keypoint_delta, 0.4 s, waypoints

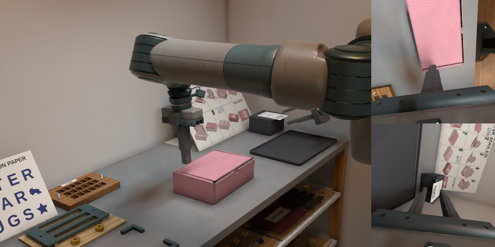R 413 557 1825, -70 41 59, -32 -91 27, 40. L -18 526 1308, 5 100 -4, 77 -7 -63, 0. Base. Camera 646, -1 30 95, 100 4 0

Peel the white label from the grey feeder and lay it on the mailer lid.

R489524519483467514497460503 L499500500504500497497500503 B500500500
